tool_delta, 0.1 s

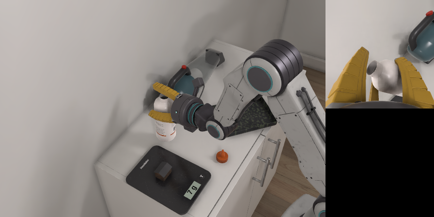R -51 777 786, -68 27 68, 71 48 52, 72. Camera 1768, -4 72 69, 100 5 0

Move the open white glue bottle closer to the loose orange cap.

R491527500497501502482
